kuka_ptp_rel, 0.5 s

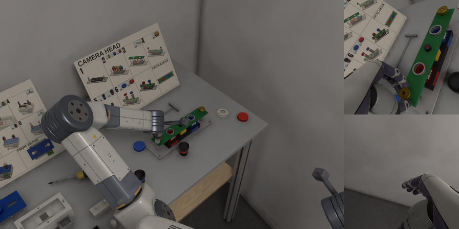R joints 117 13 -83 93 -99 96 -101, 518 43 275, 0 0 -100, 100 0 0, 96, tips 15 -12 123, 21 106 124, 4 106 125, -13 107 122, -28 104 102. L joints 35 144 -72 127 68 -42 93, 193 640 80, -1 0 -100, -22 -98 0, 17, tips 14 -30 124, 25 -63 126, 6 -62 125, -10 -41 58, -21 -41 52. Torso joints 605. Base. Camera -17 -206 1097, 21 67 -72, 95 -30 0

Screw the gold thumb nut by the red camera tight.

R: PTP_REL {A1 0.04, A2 0.13, A3 0.04, A4 0.30, A5 0.02, A6 0.04, A7 0.18}
L: PTP_REL {A1 13.90, A2 1.01, A3 -8.00, A4 -6.16, A5 26.52, A6 12.11, A7 -62.70}
L: GRIP(2.7)
L: SET_index({index_x -0.6, index_y 1.5, index_z -0.8})
L: SET_ring({ring_x 0.2, ring_y -1.4, ring_z -1.3})
